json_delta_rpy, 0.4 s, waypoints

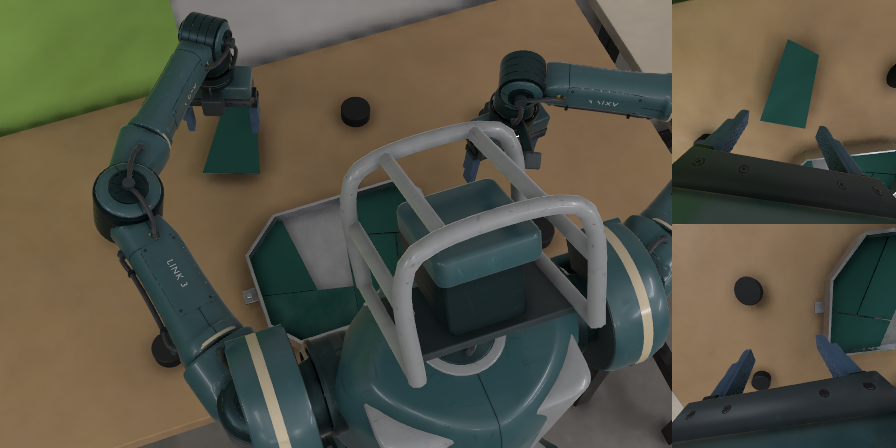R 364 -233 133, 0 3 -100, -11 99 3, 86. L 597 146 114, -1 0 -100, -37 -93 0, 94. Base. Camera -300 235 1329, 47 -14 -87, -32 -95 -2

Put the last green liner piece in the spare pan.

{"right": {"position": {"x": -0.9, "y": -39.8, "z": 0.0}, "rotation": {"roll": -1.6, "pitch": 0.1, "yaw": 0.5}}, "left": {"position": {"x": 32.7, "y": -21.8, "z": -28.0}, "rotation": {"roll": 0.1, "pitch": -0.6, "yaw": 0.0}}, "base": {"forward": -0.7, "left": 0.1, "turn_left": 0.0}}
